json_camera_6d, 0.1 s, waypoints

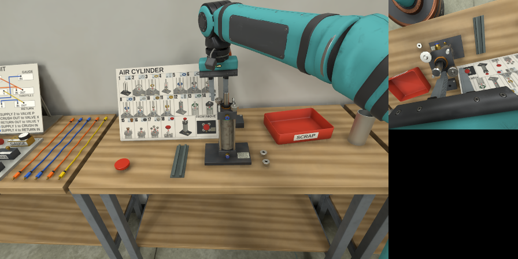R 79 -107 711, 8 83 56, -99 3 11, 28. Base. Camera 539, -9 -83 -56
{"arm": {"position": [0.079, -0.107, 0.711], "rotation": [-0.078, 0.561, -0.824, -0.993, 0.026, 0.111], "gripper": 0.028}, "base": [0.000, 0.000, 0.000]}

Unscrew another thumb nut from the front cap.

{"arm": {"position": [0.078, -0.106, 0.711], "rotation": [0.461, 0.459, -0.760, -0.883, 0.321, -0.342], "gripper": 0.018}, "base": [0.000, 0.000, 0.000]}
